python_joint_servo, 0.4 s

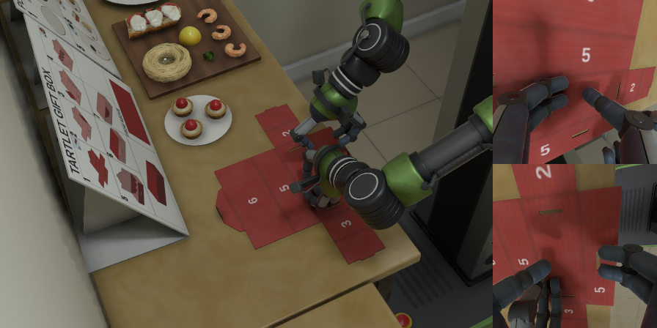R joints -58 -21 94 -51 -57 -96, 293 -46 45, 14 -1 -99, -99 4 -14, 48, tips 0 -34 129, 12 32 131, -12 32 131. L joints -8 -8 69 76 -73 57, 352 8 24, 8 -50 -86, -8 -86 50, 16, tips 0 17 145, 12 -16 147, -12 -15 146. Torso joints 816. Base. Camera 723 640 1014, -23 -58 -78, -90 44 -7
right.servo_j([-1.020, -0.373, 1.638, -0.888, -0.998, -1.683])
right.gripper.move(0.048)
right.move_thumb(0.000, -0.034, 0.129)
right.move_index(0.012, 0.032, 0.131)
right.move_middle(-0.012, 0.032, 0.131)
left.servo_j([-0.146, -0.147, 1.206, 1.332, -1.274, 1.003])
left.gripper.move(0.016)
left.move_thumb(0.000, 0.017, 0.145)
left.move_index(0.012, -0.016, 0.147)
left.move_middle(-0.012, -0.015, 0.146)
torso.move(0.816)
base.move(0.000, 0.000, 0.000)

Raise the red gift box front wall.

right.servo_j([-1.292, -0.351, 1.487, -1.045, -1.134, -1.337])
right.move_thumb(0.000, -0.034, 0.130)
left.servo_j([-0.138, -0.122, 1.158, 1.320, -1.298, 1.036])
left.gripper.move(0.036)
left.move_thumb(0.000, 0.018, 0.145)
left.move_middle(-0.012, -0.055, 0.150)
